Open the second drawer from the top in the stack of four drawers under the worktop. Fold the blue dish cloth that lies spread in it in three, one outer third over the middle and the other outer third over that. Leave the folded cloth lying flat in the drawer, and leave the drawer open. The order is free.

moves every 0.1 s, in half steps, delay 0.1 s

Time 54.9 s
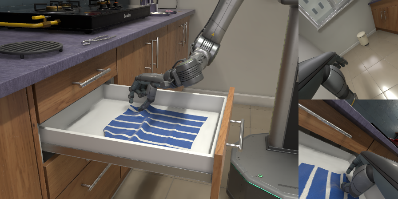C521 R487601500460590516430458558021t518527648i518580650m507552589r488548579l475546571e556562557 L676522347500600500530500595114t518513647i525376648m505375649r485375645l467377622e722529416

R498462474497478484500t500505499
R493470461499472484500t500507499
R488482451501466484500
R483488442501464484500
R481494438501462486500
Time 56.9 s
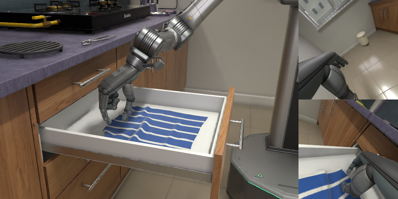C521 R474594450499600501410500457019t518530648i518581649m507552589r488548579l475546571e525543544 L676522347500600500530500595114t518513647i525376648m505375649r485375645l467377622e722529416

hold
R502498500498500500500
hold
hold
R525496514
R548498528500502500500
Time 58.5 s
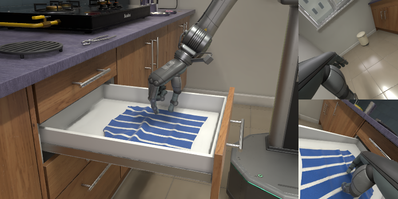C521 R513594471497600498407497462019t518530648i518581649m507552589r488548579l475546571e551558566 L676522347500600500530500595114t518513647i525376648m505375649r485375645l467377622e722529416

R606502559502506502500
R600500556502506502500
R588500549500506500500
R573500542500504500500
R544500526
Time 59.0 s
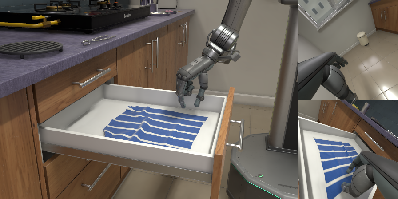C521 R536594484496600498406496467019t518530648i518581649m507552589r488548579l475546571e582566575 L676522347500600500530500595114t518513647i525376648m505375649r485375645l467377622e722529416

R521500514
hold
hold
R500500500
R500500500
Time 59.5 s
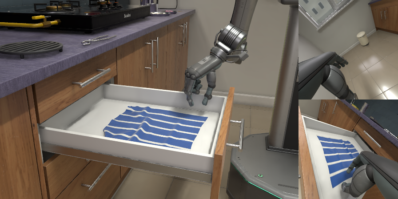C521 R541594488496600499405496468019t518530648i518581649m507552589r488548579l475546571e592567576 L676522347500600500530500595114t518513647i525376648m505375649r485375645l467377622e722529416

R502510494
R507522489
R509532485
R509536485
R507536489500498500500
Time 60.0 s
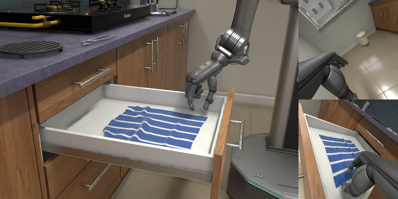C521 R542598485496600499405496468019t518530648i518581649m507552589r488548579l475546571e594568575 L676522347500600500530500595114t518513647i525376648m505375649r485375645l467377622e722529416

R505534492
R502526496
R502520498
hold
hold
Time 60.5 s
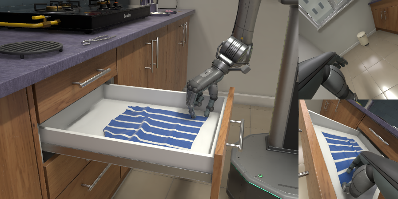C521 R543604484496600499406496467018t516530647i518581649m507552589r488548579l475546571e598568574 L676522347500600500530500595114t518513647i525376648m505375649r485375645l467377622e722529416

Rt502500501
Rt502499501
R498510502t502502501i500496500
R496510502t502504500
R494510502
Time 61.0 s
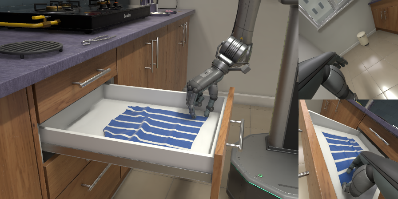C521 R543604483497600499406497467017t516531648i518579649m507552589r488548579l475546571e597568573 L676522347500600500530500595114t518513647i525376648m505375649r485375645l467377622e722529416

R492510501t502505500i500496500
R490510499i500496500
R488510499t502506500i500496500
R488510499t502508499i500496500
R488510501t502509499i500496500
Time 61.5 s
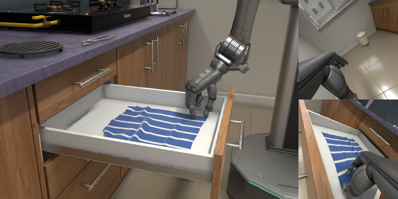C521 R542604483497600499406497467016t516529649i519574649m507552588r488548579l475546571e595568573 L676522347500600500530500595114t518513647i525376648m505375649r485375645l467377622e722529416

R490512501i500496500
R490510501i500495500
R492510501t501508499
R492510501t501507500
Rt501507500i500499500
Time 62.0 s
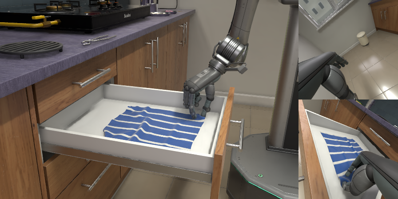C521 R540604482497600499406497467009t516533648i519567649m507552588r488548579l475546571e592568573 L676522347500600500530500595114t518513647i525376648m505375649r485375645l467377622e722529416

R494508502t501508500
R484494495500490500500t501509499
R475476488500480498500t501509499
R467460481500472498500t501506498i501496499m500500499r500500499
R469450481500472496500t501509497i502489497m500500497r500500497l500500498
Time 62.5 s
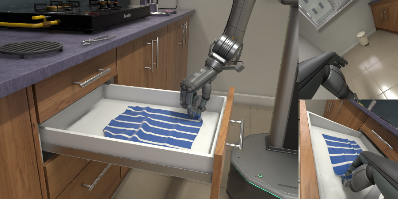C521 R537602481498600499408498460000t518543648i519567649m507552588r488548579l475546571e586567574 L676523347500600500530500595114t518513647i525376648m505375649r485375645l467377622e722529416

R469448481500472494500t500501500i500501500m500501500r500499500l501500500
R471450482500472494500t500500501i499500500m500500501l501500500 L502498502
R479466486500480496500t501506498i501495498m500500499r500500499l500500499
R490482495t500500501i500502501m500500501r500500501l500500501
hold
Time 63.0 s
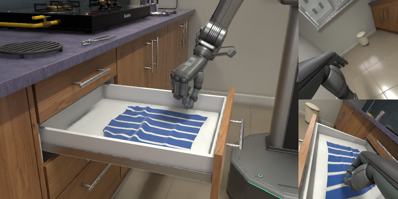C521 R531592477502600500418501443000t518547647i520562648m507552587r489548577l475546570e563561575 L676522347500600500530500595114t518513647i525376648m505375649r485375645l467377622e722529416

hold
Rt500499500
Rt500499500i499501500
R506502504500504502500t500495500i499505500
R513506507500510502500t500492500i499508500
R519510512498516502500t500490500i499511500
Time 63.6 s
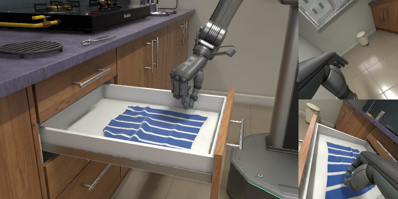C521 R532592477501600500417501444000t518543648i519568649m507552589r489548579l475546571e562561575 L676522347500600500530500595114t518513647i525376648m505375649r485375645l467377622e722529416

R523512512498520504500t500489500i499511500
R525514516500522504500
R527514516500522504500
R527516516500522504500
R527518514500520504500i500501500
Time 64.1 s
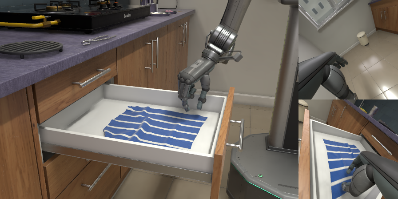C521 R537595480499600498410498457018t518531648i518580649m507552589r489548579l475546571e577566574 L676522347500600500530500595114t518513647i525376648m505375649r485375645l467377622e722529416

R523522514500518504500
R519528512500514504500
R511532507500510502500
R508532505500506502500
R504528502
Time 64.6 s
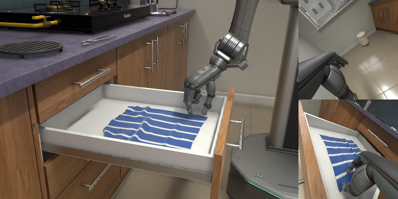C521 R541601482497600498405496468018t518530648i518581649m507552589r489548579l475546571e593568572 L676522347500600500530500595114t518513647i525376648m505375649r485375645l467377622e722529416

R502522502
hold
hold
Rt501499500
R498510502t501501500i499498500
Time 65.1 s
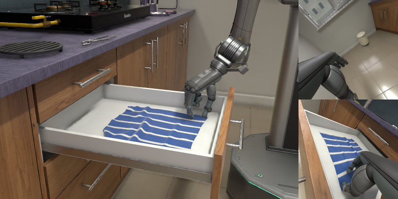C521 R541604482497600498405496469018t517531648i518581649m507552589r489548579l475546571e595568572 L676522347500600500530500595114t518513647i525376648m505375649r485375645l467377622e722529416

Rt501504500i500494500
R496510502
R494510502i500494500
R490510499t501499500i500494500
R490510499i500494500
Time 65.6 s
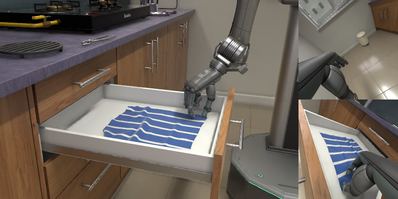C521 R541604482497600499405497469014t517531648i518574650m507552589r489548579l475546571e594568572 L676522347500600500530500595114t518513647i525376648m505375649r485375645l467377622e722529416

R490510499i501494500
R490510501t502509499i501494498m500500499r500500499l500500499
R490510501t503519496i503486494m500500496r500500497l500500497
R490510501t504529492i504479490r500500496l501500497
R490508499t503525492i503481491m500500496r500500496l501501497
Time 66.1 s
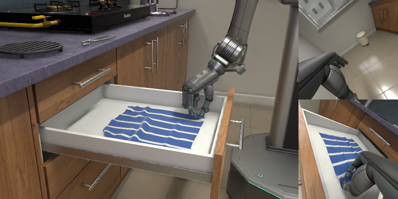C521 R539604481497600499405497469000t518540646i521560646m507552586r489548577l475546569e591568572 L676522347500600500530500595114t518513647i525376648m505375649r485375645l467377622e722529416

R492504499m500500496r500500496l501501497
R494504500m500500496l501501497
Rt502518494i503485493m500500496r500500497l500500497
R496502500500498500500t502518494i503484493m500500496r499500497l500500497
R488488495500490498500t502519494i503483493r499501497
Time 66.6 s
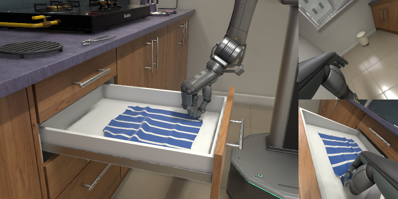C521 R538604481496600499405496469000t518543645i521559646m507553580r489547572l475547565e590568572 L676522347500600500530500595114t518513647i525376648m505375649r485375645l467377622e722529416

R479470488500480496500t502520493m500500497r500501497l500501497
R471456484500472496500i503482492m500500497r500501497
R469448481500470496500t502521492i503481491m500501497r500501498
R469448481500470494500r499502498l500501499
R473450482500472494500
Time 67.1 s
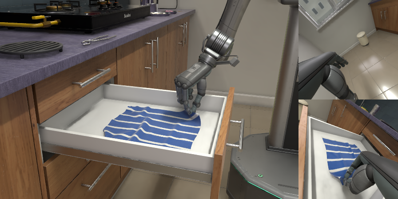C521 R533597478499600499412499453000t518543646i521558647m508553576r488549568l475548561e575565573 L676522347500600500530500595114t518513647i525376648m505375649r485375645l467377622e722529416

R483466489t502520493i503483492m500500499l500501499
R492482495500492498500t502519494i503484493r500502499
Rt502518494
Rt502517495i502486494
Rt502514496i502488496
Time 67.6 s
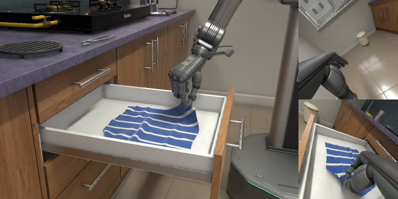C521 R530592476502600499417501444000t518543647i521558647m508553574r488551566l474550560e560561574 L676522347500600500530500595114t518513647i525376648m505375649r485375645l467377622e722529416

Rt501511497i500491497
Rt500508498i498493498
Rt500507498i499496499
Rt501506498i500497499
Rt501505499i500498500m500500502r500499501l501500501
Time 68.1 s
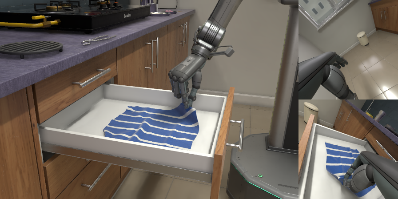C521 R530592476502600499417501444000t517542648i520557648m508553574r488551566l474550560e560561574 L676522347500600500530500595114t518513647i525376648m505375649r485375645l467377622e722529416

Ri500499500m500499503r500499503l501499502
Rt501504500i500499500m500499504r500499504l501499503
Rt501505499i500498499m500499504r500499504l501499504
Rt501504499m500500504r500499504
Rm500500504r500499503l500499503
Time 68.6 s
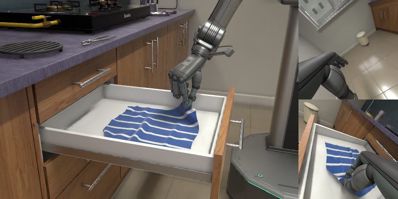C521 R530592476502600499417501444000t517542648i520558648m508552579r488550571l475548564e560561574 L676522347500600500530500595114t518513647i525376648m505375649r485375645l467377622e722529416

R498500498500498500500m500500504r500499503l500499503
R491500493500490498500t501505499m500500503
R479502484502480496500m500500503r500499502
R470502479504470494500r500500502l501500501
R462502473504462494500t501505499i500501500l501500501
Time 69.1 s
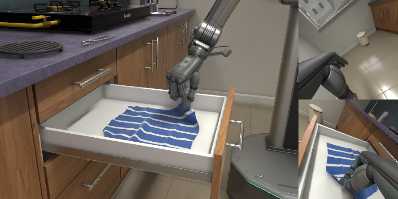C521 R527592474503600501422503438000t517541648i521557648m507552585r488548575l474547568e556559574 L676522347500600500530500595114t518513647i525376648m505375649r485375645l467377622e722529416

R458502471502460494500m500500501l500500501
R456502468503458492500l500500501
R456502468503458492500m500500501
R457502466505456492500r500499501
R459504465504456494500
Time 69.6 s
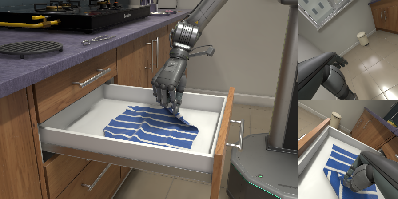C521 R518594467508600506446509417000t517542648i521557648m507552586r488549576l475547569e538549571 L675522347500600500530500595114t518513647i525376648m505375649r485375645l467377622e722529416

R461506461504458494500
R465508459504458494500
R467508455506458495500
R470510453506458496500
R470510453506458496500
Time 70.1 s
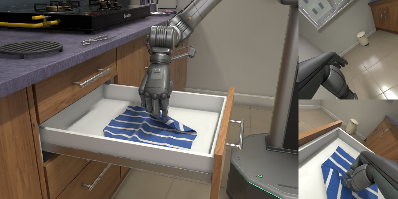C521 R510596458509599514477516404000t516542648i521557648m507552586r488548577l475547569e527544560 L675522347500600500530500595114t518513647i525376648m505375649r485375645l467377622e722529416

R472510454506458496500m500500501
R473508456506460498500
R479508460506464498500
R484506469504472498500
R491502481
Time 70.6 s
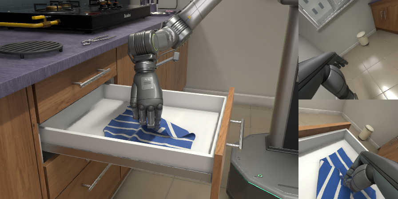C521 R503599448506597522508521403000t516542648i521557648m507552587r488548577l475547569e524542542 L675522347500600500530500595114t518513647i525376648m505375649r485375645l467377622e722529416

R496498494500494500500
hold
hold
hold
R512498497502492500500
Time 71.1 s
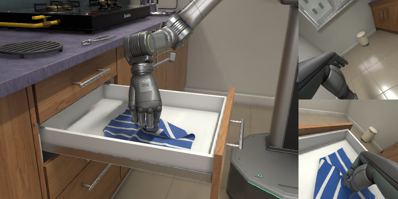C521 R502599446505597523513522403000t516542648i521556648m507552587r488548577l475547569e524542537 L675522347500600500530500595114t518513647i525376648m505375649r485375645l467377622e722529416

R523498494504484500500
R535498491504476500500
R539498491506472502500
R545498490506466500500
R549498488506464500500
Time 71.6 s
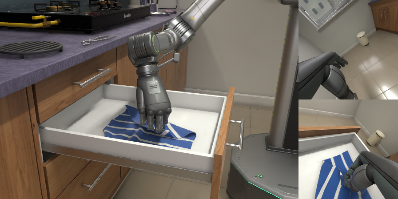C521 R508600445501597526527525407000t516542648i521556648m507552587r488548577l475547569e526543533 L675522347500600500530500595114t518513647i525376648m505375649r485375645l467377622e722529416

R549498486506464500500
R547498488508468501500
R539498489506472500500
R533498493506476500500
R520498498
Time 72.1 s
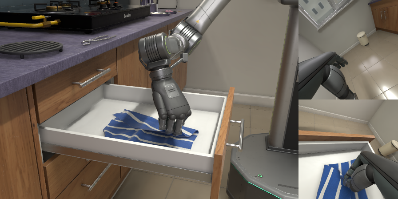C521 R517600442493595530550529418000t516542648i521556648m507552587r488548577l475547569e531546525 L675522347500600500530500595114t518513647i525376648m505375649r485375645l467377622e722529416

hold
R502496500
hold
hold
R521500512
R540502523
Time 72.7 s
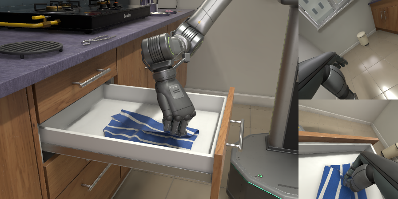C521 R519600442492595531553530421000t516542648i521556648m507552587r488548577l475547569e533547523 L675522347500600500530500595114t518513647i525376648m505375649r485375645l467377622e722529416

R554504530
R554502530
R536500521
hold
hold
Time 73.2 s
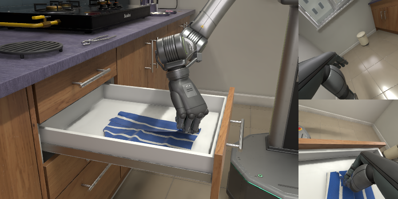C521 R529601447491595531553530421000t516542648i521556648m507552587r488548577l475547569e537552529 L676522347500600500530500595114t518513647i525376648m505375649r485375645l467377622e722529416

R502500500
hold
R504498500
R508496497
R513498491
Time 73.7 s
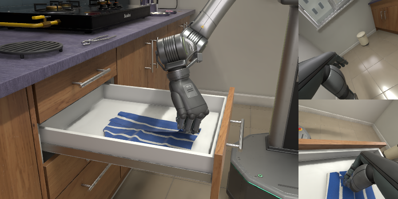C521 R529601447492595531553530421000t516542648i521556648m507552587r488548577l475547569e538552529 L676522347500600500530500595114t518513647i525376648m505375649r485375645l467377622e722529416

hold
R506498496
hold
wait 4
R500496502
hold
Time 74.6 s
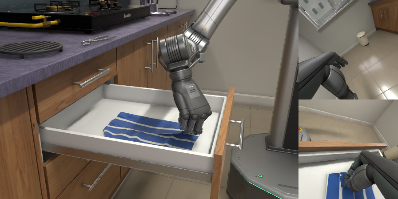C521 R531601446492595531553530421000t516542648i521556648m507552587r488548577l475547569e539553528 L676522347500600500530500595114t518513647i525376648m505375649r485375645l467377622e722529416

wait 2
R500498504
R499498508t502504500l500500501
R499498508t502501500i499506502
Rt502497500i498514502m500500501r500500501
Rt502494499i497520501l500499501
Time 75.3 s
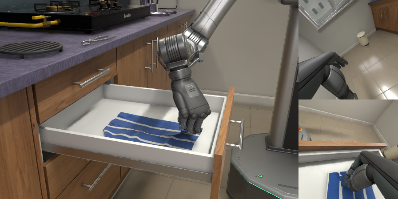C521 R530601447492595531553530421000t516542649i521557648m507552587r488548577l474547570e538553529 L676522347500600500530500595114t518513647i525376648m505375649r485375645l467377622e722529416

Rt500493500i497518501r500500501
Rt500495500i499509500
hold
Ri500500499
hold
hold
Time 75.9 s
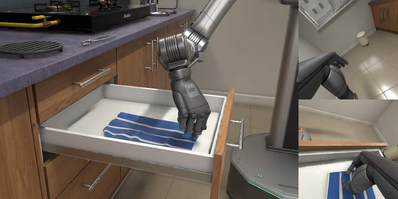C521 R530601447492595531553530421011t518535648i518576649m508552588r489548578l474546571e538553529 L676522347500600500530500595114t518513647i525376648m505375649r485375645l467377622e722529416

R500498500498500500500
R502498498492500495500
R502498496485500491500
R504500494477500484500
R505500490471500482500
R505502488468500479500
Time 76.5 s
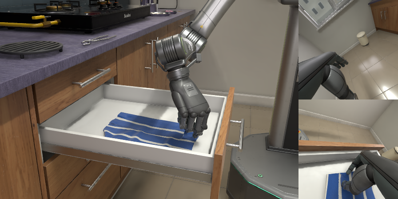C521 R531601446497597523555521419012t518535648i518576649m508552588r489548578l474546571e537552533 L676522347500600500530500595114t518513647i525376648m505375649r485375645l467377622e722529416

R507502487466500477500
R505502486466500477500
R503504486468500477500
R503504486471500482500
R503502488477502486500
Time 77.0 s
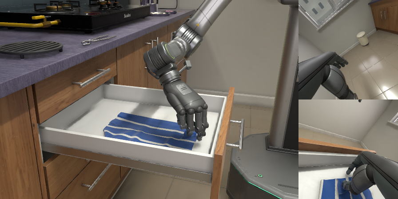C521 R533602442514599499556491418012t518535648i518576649m508552588r489548578l474546571e534551541 L676522347500600500530500595114t518513647i525376648m505375649r485375645l467377622e722529416

R502500494487502491500
hold
R502498500
hold
hold
hold
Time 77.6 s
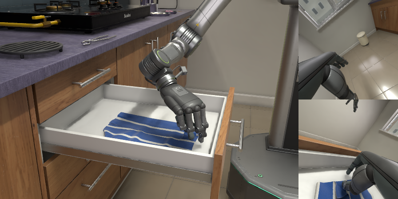C521 R533602440521597489554479419012t518535648i518576649m508552588r489548578l474546571e534551542 L675522347500600500530500595114t518513647i525376648m505375649r485375645l467377622e722529416

hold
hold
R504498500
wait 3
R498482500500500502500
R494466496500500504500
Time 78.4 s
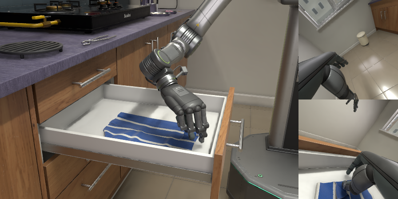C521 R533602439521597489554479419012t518535648i518576649m508552588r489548578l474546571e534551542 L675522347500600500530500595114t518513647i525376648m505375649r485375645l467377622e722529416

R487456487501502508500
R480456478501504512500t500498499i500502500
R469466467503508518500t500495499i500505500
R459476459504510524500t500496500
R452486450506512531500
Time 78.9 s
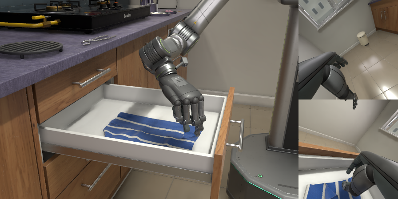C521 R528595435512599489553485417016t518532647i518579649m508552588r489548578l474546571e531548540 L676522347500600500530500595114t518513647i525376648m505375649r485375645l467377622e722529416

R448496448507512533500
R454498450506512531500
R461500459504510524500
R478498476503506516500
R489498491
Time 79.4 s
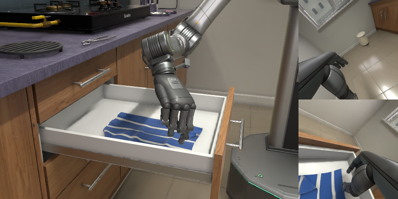C521 R517594424490599494548499412018t518531648i518581649m508552588r489548578l474546571e531547529 L675522347500600500530500595114t518513647i525376648m505375649r485375645l467377622e722529416

hold
hold
hold
R509500519496502496500
R517500539493506491500
R523502564487510487500
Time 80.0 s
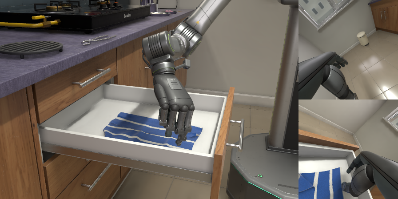C521 R516594424488599494547500412018t518531648i518581649m508552588r489548578l474546571e532548528 L676522347500600500530500595114t518513647i525376648m505375649r485375645l467377622e722529416

R526502578483512485500
R529504587484512481500
R531506589484512481500
R531508585484512481500
R530512577485510483500
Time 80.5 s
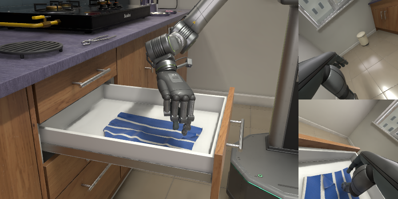C521 R522595440499599483538485409018t518531648i518581649m508552588r489548578l474546571e531548553 L676522347500600500530500595114t518513647i525376648m505375649r485375645l467377622e722529416

R523518560487508485500
R517522539491506489500
R511526519
R508524503
R507516493
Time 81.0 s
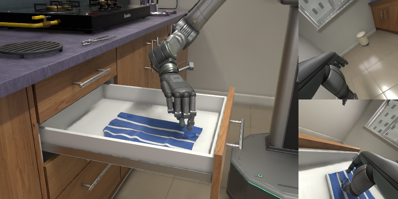C521 R527599452508596474531473409018t518531648i518581649m508552588r489548578l474546571e535548569 L675522347500600500530500595114t518513647i525376648m505375649r485375645l467377622e722529416

R507506483500500500500
R510498477
R512496471
R513496467
R515496465
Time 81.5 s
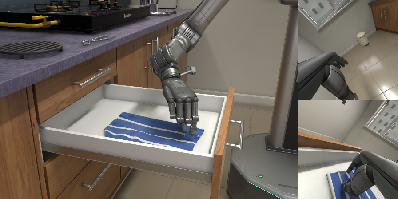C521 R529602448508596474530473409018t518530648i518581649m508552588r489548578l474546571e538551565 L675522347500600500530500595114t518513647i525376648m505375649r485375645l467377622e722529416

R515494463
R517494463
R515496465
R515498467
R512502473
